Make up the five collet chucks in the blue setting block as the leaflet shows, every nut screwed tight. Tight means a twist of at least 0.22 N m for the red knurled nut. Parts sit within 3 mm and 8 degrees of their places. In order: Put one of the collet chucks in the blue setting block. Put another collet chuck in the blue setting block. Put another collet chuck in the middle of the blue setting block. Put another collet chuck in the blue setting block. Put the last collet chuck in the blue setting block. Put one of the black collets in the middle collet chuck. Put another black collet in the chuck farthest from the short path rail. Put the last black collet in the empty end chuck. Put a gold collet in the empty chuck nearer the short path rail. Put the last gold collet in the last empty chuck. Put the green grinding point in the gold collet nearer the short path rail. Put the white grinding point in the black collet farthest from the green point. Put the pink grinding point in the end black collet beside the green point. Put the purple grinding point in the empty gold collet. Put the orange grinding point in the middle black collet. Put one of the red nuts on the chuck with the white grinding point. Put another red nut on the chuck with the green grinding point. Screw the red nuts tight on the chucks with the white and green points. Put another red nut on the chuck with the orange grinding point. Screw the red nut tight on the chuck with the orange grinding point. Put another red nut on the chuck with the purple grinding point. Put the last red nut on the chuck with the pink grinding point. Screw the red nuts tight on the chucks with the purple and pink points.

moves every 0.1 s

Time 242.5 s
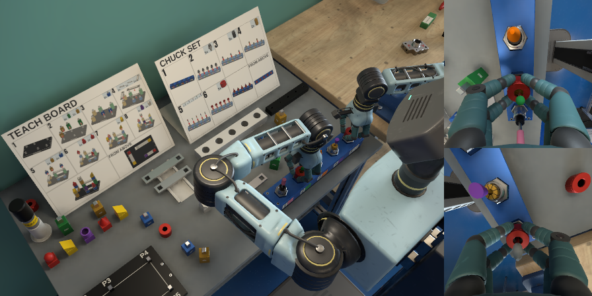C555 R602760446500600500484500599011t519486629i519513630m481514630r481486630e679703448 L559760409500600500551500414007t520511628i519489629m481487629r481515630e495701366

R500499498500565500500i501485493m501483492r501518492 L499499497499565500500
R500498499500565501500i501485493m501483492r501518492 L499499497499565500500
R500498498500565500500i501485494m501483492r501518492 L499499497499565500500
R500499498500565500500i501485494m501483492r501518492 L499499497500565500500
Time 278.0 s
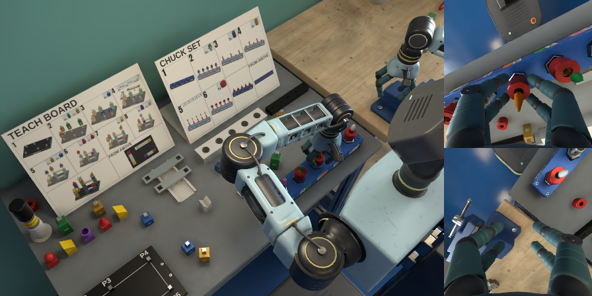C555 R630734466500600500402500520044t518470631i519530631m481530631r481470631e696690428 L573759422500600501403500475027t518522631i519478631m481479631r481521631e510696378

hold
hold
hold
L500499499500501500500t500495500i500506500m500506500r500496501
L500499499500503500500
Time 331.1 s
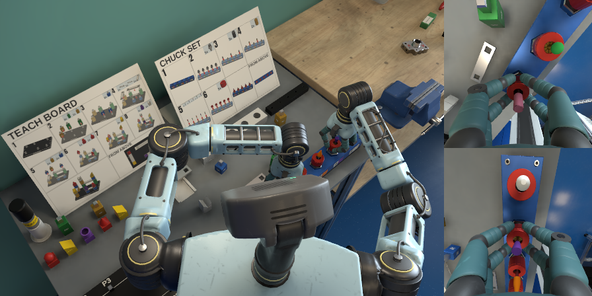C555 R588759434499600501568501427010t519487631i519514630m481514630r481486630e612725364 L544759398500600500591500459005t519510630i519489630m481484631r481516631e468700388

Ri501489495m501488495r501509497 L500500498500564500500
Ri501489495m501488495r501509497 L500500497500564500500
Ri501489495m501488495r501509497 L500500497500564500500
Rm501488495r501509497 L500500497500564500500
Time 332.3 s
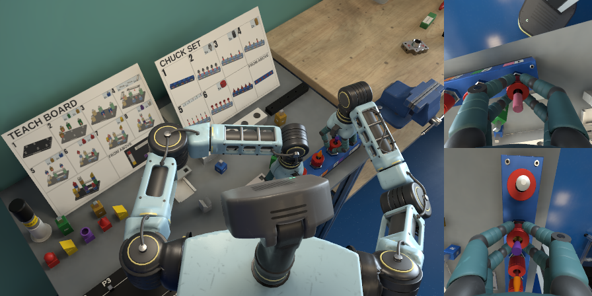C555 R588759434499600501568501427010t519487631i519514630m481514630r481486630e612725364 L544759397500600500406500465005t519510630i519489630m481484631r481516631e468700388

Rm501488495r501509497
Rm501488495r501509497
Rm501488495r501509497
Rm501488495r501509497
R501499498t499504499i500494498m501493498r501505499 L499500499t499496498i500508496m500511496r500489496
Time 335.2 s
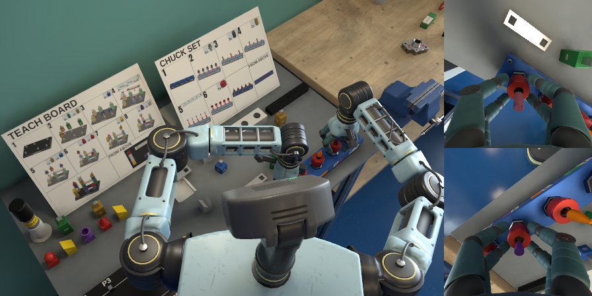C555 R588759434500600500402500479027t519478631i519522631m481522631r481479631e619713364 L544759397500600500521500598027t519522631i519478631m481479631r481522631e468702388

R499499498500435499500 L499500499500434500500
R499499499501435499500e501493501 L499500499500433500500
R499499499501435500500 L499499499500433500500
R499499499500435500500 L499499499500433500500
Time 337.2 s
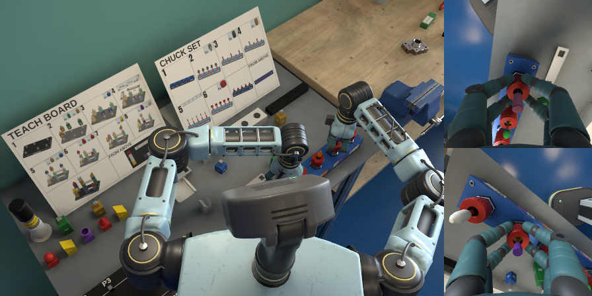C555 R588759434500600501467500405011t519486630i519514630m481516631r481484631e619711363 L544759397500600500425500567010t519513629i519487629m481486630r481515630e468703388

R499499498500563500500t500508497i500488495m500485494r500514494 L499499498500564500500r500484493
R500499499500564500500t500506498m500486495r500513495 L499499498500565500500i500515494m500516493
R500499499500564500500i500490496 L499498499500565500500
R500499499500564500500i500491496m500487495r500512495e497501502 L499498499500565500500
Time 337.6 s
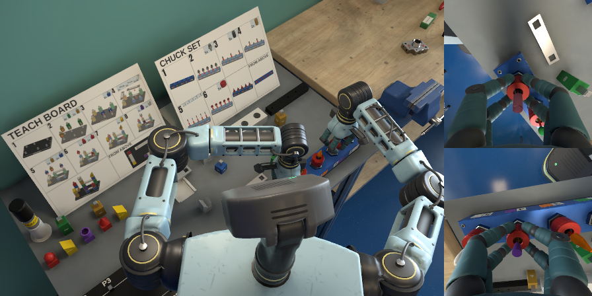C555 R588759434500600501410500456009t519488629i519513630m481516631r481485631e619713363 L544759397500600500496500600010t519513629i519487629m481486630r481515630e468702388

R500499499500564501500t499503499i500492497m500488496r500510496 L499499499500566500500
R500499499500564501500i500493497m500489496 L499499499500566500500
R500499499500564501500i500493498r500509497 L499499498500565500500
R500499499500564500500m500490497 L500499498500565499500t499492497i500514494r500485494
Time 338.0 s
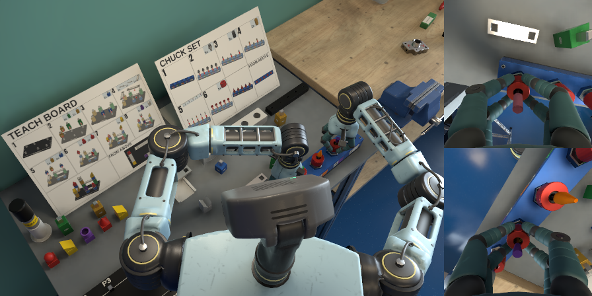C555 R588759434499600500406499533009t519488629i519513630m481516631r481485631e619714363 L544759397499600500569500572010t519513629i519487629m481486630r481515630e468701388

R500499499500564500500t500502500i500494498r500508497 L500499498500565499500
R500499499500564500500 L499499498500565500500i500513494m500515494
R500500499500564500500i500495498m500491497r500508497 L499499498500565500500
R501500499500564500500t499501500i500496499m500493498r500506498e497503501 L500499498500565500500t499492497m500514494r500486494
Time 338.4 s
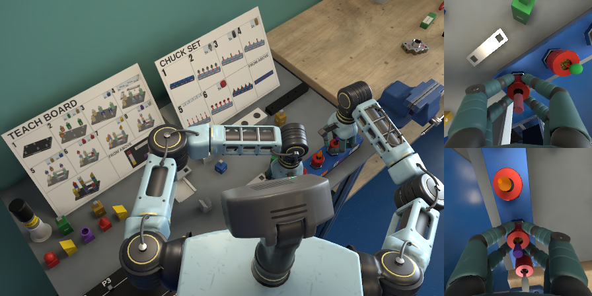C555 R588759434500600500457500590010t519488630i519514630m481516631r481484631e617716364 L544759397500600500600500500010t519513630i519487629m481486630r481515630e468701388

R501500499500564500500t499500500i500498499m500495498r500504498 L499499498500566500500i500512495
R501499498500564500500t499499500i500499500m500496499r500503499 L499499498500566500500
R501500498500564500500t499499500i500500501m500497499r500502499 L499499498500565500500
R500500498500564500500 L499499498500565500500t499493498m501513495r501487495
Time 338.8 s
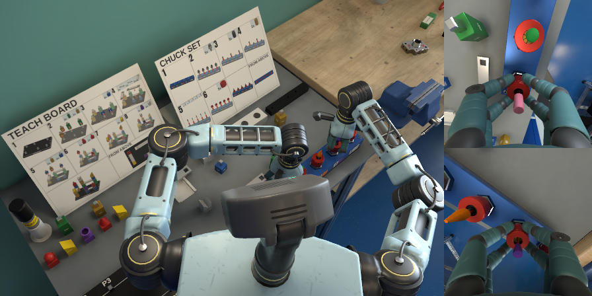C555 R588759434499600500534500594012t519486630i519514631m481516631r481484631e617718364 L544759397500600500569501428010t519513630i519487629m481486630r481515630e468701388

R500500498501564500500t500501500i500497499m500494498r500505498 L499499498500565500500i501511496
R500500498500564500500t500504499i500494497m500492497r500508497 L499499498500565500500i501511496
R500500498500564500500e495505501 L499499498499565500500t499494498i501510496m501512495r501488496
R500500498500564500500r500507498 L499499499499565500500t499495498i501509496m501511495r501490496
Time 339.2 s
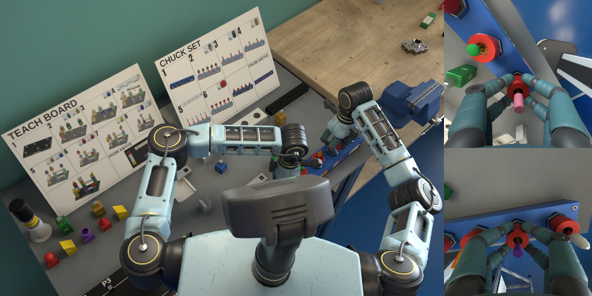C555 R588760434499600500591501542011t519486630i519514630m481515631r481484631e615721363 L544759397500600500496500400010t519513630i519486630m481486630r481515630e468700388

R500499498500564500500i500495498 L499499499500566500500t499496498i501507497m501509496r501492497
R500499498500564500500i500494498m500492498r500508498 L499499499500566500500t499497499i501506498m501507497r501493497
R500499498500564500500t499504498m500492497r500509497 L499499498500565500500i501505498m501507497r501494497
R499499499500564499500e493505502 L499499498500565500500t499495498i501508497m501510496r501491496
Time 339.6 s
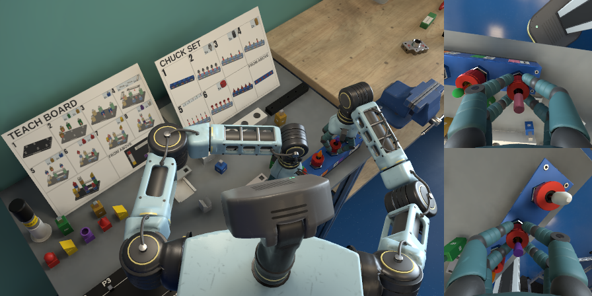C555 R588759434499600500594501465011t519486630i519513630m481515631r481484631e614723363 L544759397500600500425500434011t519514630i519486630m481486630r481515630e468700388

R499500499500560499500i500495498m500493497r500508497 L499499498500561500500i501509497m501511496r501490496
R499499499500542500500i500494498 L499499499500543500500t499494498i501510496m501512495r501489496
R500499499500521500500t500507498i500491496m500489496r500512496 Li501511496m501513495r501488496
Rt500508497i500488495m500486494r500514494 Lt499494497i501512495m501513494r501488495
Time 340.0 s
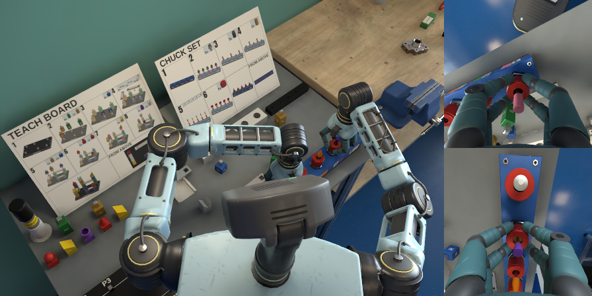C555 R588760434499600500568501426011t519487630i519513630m481515631r481485631e612725363 L544760397500600500403500476011t519513630i519486630m481486630r481515630e468700388

Rm500485494r500515494 L499499499500501500500i501511496m501513495r501488496
Rm500487495r500514495 Lt499494498i501510496m501512495r501489496
Rt499506498i500490496m500488496r500512496
Rt499505498i500493497m500491497r500509497 Lt499495498i501509496m501511495r501490496
R499499499500498500500t500502499i500497499m500497499r500503499 L499499499500499500500t500498499i500503499m500504499r500497499
R499499499500493500500t500499500i500501500m500501500r500499500 L499499499500494500500t500501500i500499500m500499500r500501500
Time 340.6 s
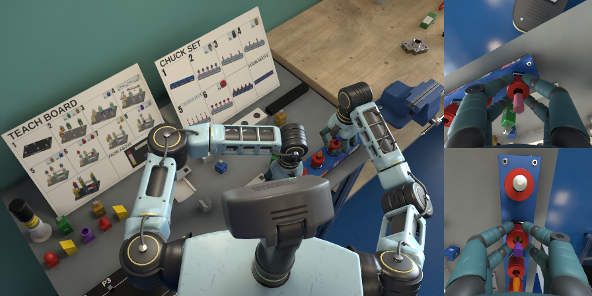C555 R588760434499600500568500426011t519486630i519513630m481515631r481484631e612725363 L544760397500600500403500476011t519514630i519486630m481486630r481515630e468700388

R499499499501475499500t500497500i500503500m500503500r500497500 L499499499500475500500t500503500i500497500m500497500r500503500
R499499499501454499500t500496500i500504500m500504500r500496500 L499499499500454500500t500504500i500496500m500496500r500504500
R499499499501440499500 L499499499500439500500
R499499499500435500500t500498500 L499499499500434500500
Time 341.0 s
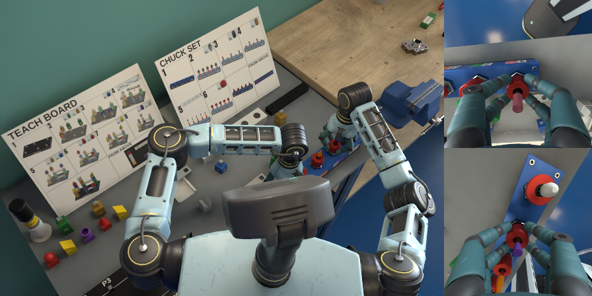C555 R588760434500600501593500464018t519483630i519517630m481518631r481480631e613723363 L544759397500600500423500436019t519517630i519482630m481481630r481519630e468700388

R499499498500435500500t500499500i500502500m500502500 L499500499500433500500
R499499498500435500500t500498501i500503500e506489501 L499500499500433500500
R499499499500434500500 L499500499500433500500t500502500i500499500m500499500
R499499499500434499500m500501500 L499499499500433500500r500501500
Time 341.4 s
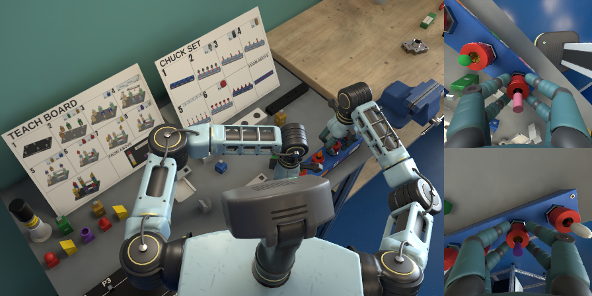C555 R588760434500600500591500542023t519481631i519520630m481520631r481480631e615720363 L544759397500600500496500400020t519518630i519482630m481481630r481520630e468700388

R499499499500434500500t499498500m500501500r500499500 L499499499500433500500t499503501i500498501m500498501
R499499499500435500500 L499499499500434500500i500498501r500501501
R499499499500435500500i500501500 L499499499500434500500i500498501r500501501
R499499499500435500500 L499500499501433500500m500499500
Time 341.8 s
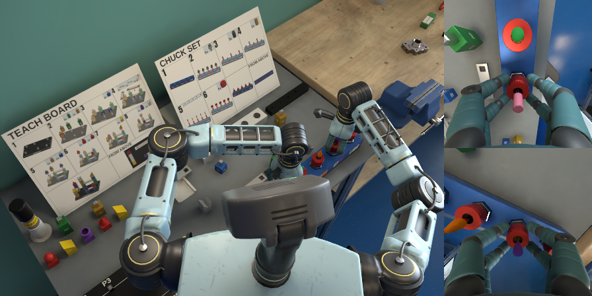C555 R588760434500600500531500595025t519479631i519521630m481521631r481479631e616718364 L544759397500600500570500429025t518521631i519480631m481479631r481521631e468701388

R499499498500434500500 L499500499501433500500
R499499499500434499500e502491501 L498500499500433500500i500499500
R499499499500434499500 L499499499500433500500
R499499499500435500500 L499499499500433500500
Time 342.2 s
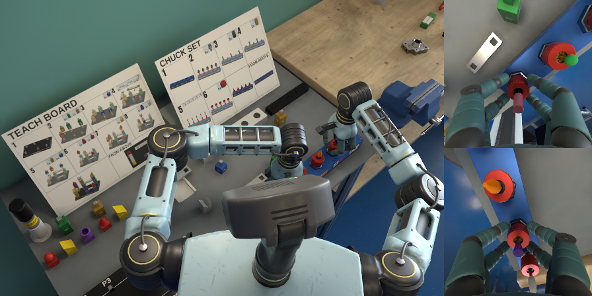C555 R588760434500600500452500588026t518479631i519521630m481521631r481479631e618716364 L544759398500600500600500504026t518521631i519479631m481479631r481521631e468701388

R499499499500435500500 L499499499500434500500
R500499498500435500500 L499499498500434500500
R499499499500434499500 L499499498500433500500
R499499499500434499500 L499500499500433500500
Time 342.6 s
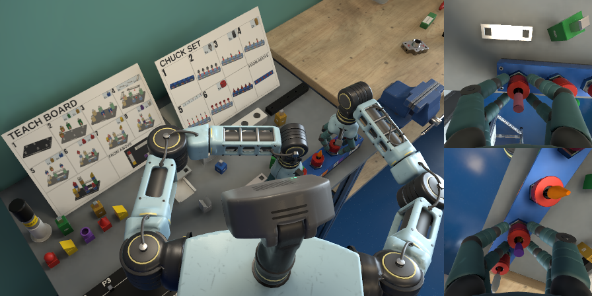C555 R588760434500600500404500526026t518479631i519521630m481521631r481479631e618714364 L544759397500600500565500576026t518521631i519479631m481479631r481521631e467702388

R499499499500434500500 L499500499500433500500
R499499499500435500500e501493501 L499500499500433500500
R499499499501435500500 L499499499500433500500
R499499499501435499500 L499499499500434500500
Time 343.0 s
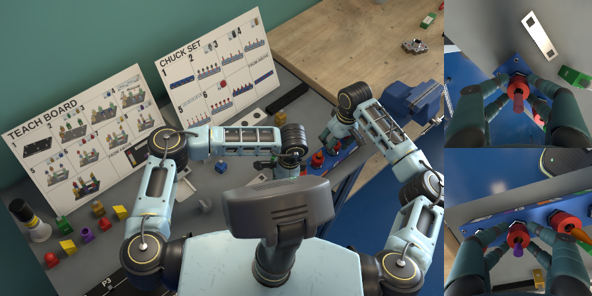C555 R588760434500600500415500448026t518479631i519521630m481521631r481479631e619712364 L544759397500600501488499599026t518521631i519478631m481479631r481521631e468702388

R499499498501434499500 L499499499499434500500
R499499498500434499500 L499500499499433500500
R499499499500434499500 L499500499500433500500
R499499499500438500500 L499500499500437500500e500499500
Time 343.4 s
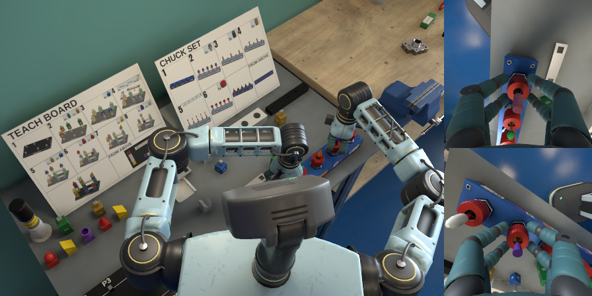C555 R588760434500600500479500402026t518479631i519521630m481521631r481479631e619711364 L544759397500600500419500558026t518521631i519478631m481479631r481521631e468703388

R499499499500457500500 L499499499500456500500
L499499499500478500500
hold
hold
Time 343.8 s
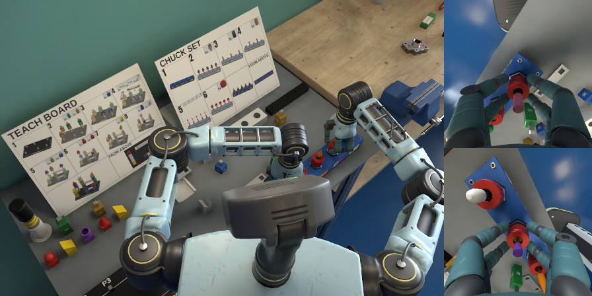C555 R588760434500600500517500401026t518479631i519521630m481521631r481479631e619711364 L544759397500600500403500523026t518521631i519478631m481479631r481521631e468703388

hold
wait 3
R498499498
hold
hold
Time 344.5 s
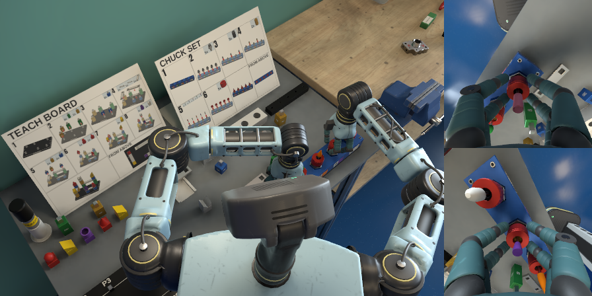C555 R588760434500600500517500401026t518479631i519521630m481521631r481479631e619711364 L544759397500600500403500523026t518521631i519478631m481479631r481521631e468703388

R499499499
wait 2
R499499499500501500500t500504500i500497500m500496500r500504500 L499499499500501500500t500495500i500504500m500505500r500494500
R499499499500502500500 L499499499500503500500
R499499499500504500500m500496500r500504500 L499499499500504500500t500495500i500504500
R499499499500506500500t500503500i500497500m500497500r500503500 L499500499500506500500t500498499i500503499m500504499r500495498
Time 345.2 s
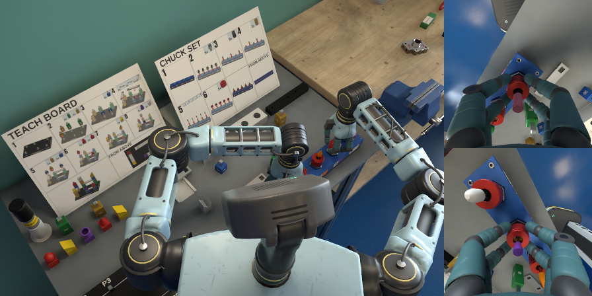C555 R588760434499600500513500401020t518482631i519519630m481518631r481482631e619711364 L544759397500600500404500527018t518517631i519482631m481483631r481517632e468703388

R499499498500509500500t500499500i500501500m500499500r500501500 L499500499500509500500t500492496i500513495m500513495r500485494
R499499498500516500500t500511496i500484494m500483493r500517493 L499500499500516500500t500487494i500520491m500521490r500478489
R499499498500532500500t500519491i500472486m500471485r500529485e499499501 L499499499500532499500i500518492m500519491r500480491
R499499499500548500500t500517493i500476489m500476488r500524488 L499499498500549499500m500518492
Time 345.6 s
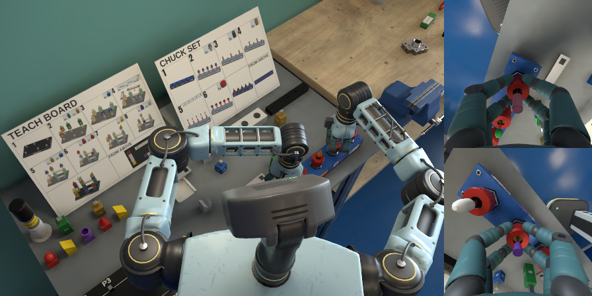C555 R588760434499600500487500401012t519486629i519514629m481513629r481487629e619711364 L544760398500600500414500551011t519513629i519486629m481486630r481513630e468703388

R499498499500559500500t500516493i500476488m500476487r500524487 L499498498500560500500t500488495i500520490m500521490r500479489
R499498498500563500500i500475487m500475486r500525486 L499498498501564500500t500486494i500523489m500523488r500476488
R499498498500564500500t499517492i500474486m500474485r500526485 L499499498500565500500t499485493i500525487m500525487r500474486
R499498498500564500500i500473485m500473484r500528484 L499499499500566499500m500524487
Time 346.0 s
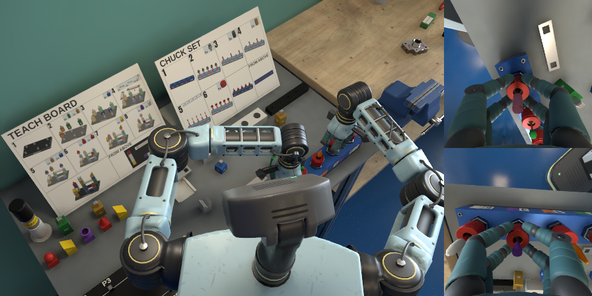C555 R588760434500600500421500438011t519487629i519514629m481512629r481487629e619712364 L544760398500600500476500597010t519512629i519486629m481487629r481513630e468702388

R499498498500564500500t499516492i500474486m500474485r500526485 L499498499500566500500t499487494i500523488m500522488r500476487
R499498498500564500500t499515493i500476487m500476487r500525486e497501502 L499498498500565500500i500521489m500521489r500477488
R499498498500564500500 L499498498501565500500t499488495i500521490r500478489
R499498498500564500500t499514494i500477488m500477488r500524487 L498498498500565499500t499489495i500520490m500520490
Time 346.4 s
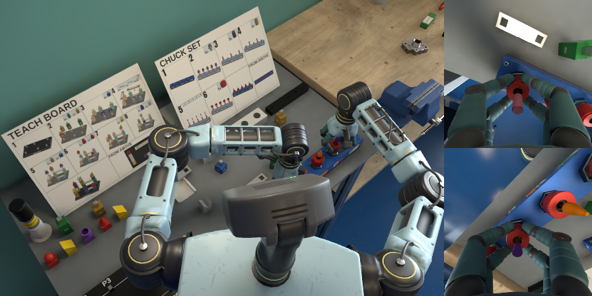C555 R588760434500600501401500513011t519487629i519514629m481512629r481488629e619713363 L544760397500600500553500585010t519512629i519486629m481487629r481513630e468701388

R499498498500564501500 L498499499500565499500
R499499498500564501500 L498499499500565500500r500479489
R499499498500564501500m500478488r500523488 L499499499501565500500
R499499498500563500500i500478489 L499498498500565500500
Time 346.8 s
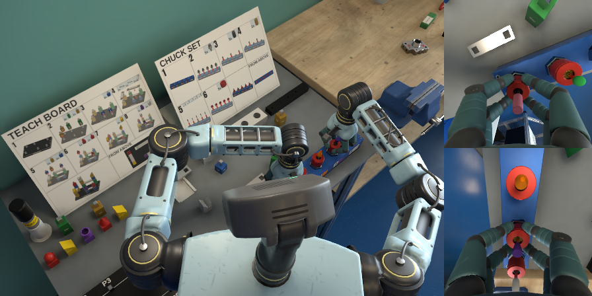C555 R588760434500600501439499579011t519487629i519514629m481512629r481487629e618716363 L544760398499600500598501520010t519513629i519486629m481487629r481513630e468701388

R499498498499563500500t499513494r500522488e496503501 L499498499500565499500
R499498499500564500500m500478489 L499498499500565499500i501520490m501520490
R499498498500564500500 L498499499500565499500
R499499498500564500500 L499499498500565500500
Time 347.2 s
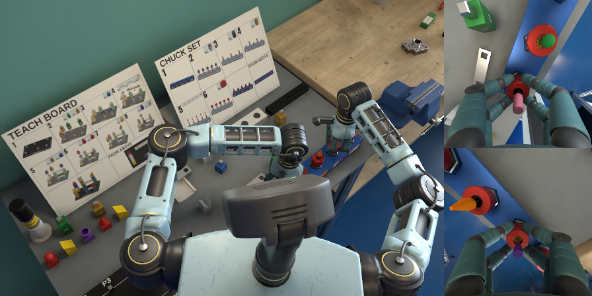C555 R588760434500600500513500599011t519487629i519514629m481512629r481487629e617717364 L544760398500600500583500444010t519513629i519486629m481487629r481513630e468701388

R499499498500564501500 L499499498500566500500
R499499499500564501500e496504501 L499498498500566500500
R499498498500564500500 L499498499500565499500
R499498499500564500500 L499499499500565499500
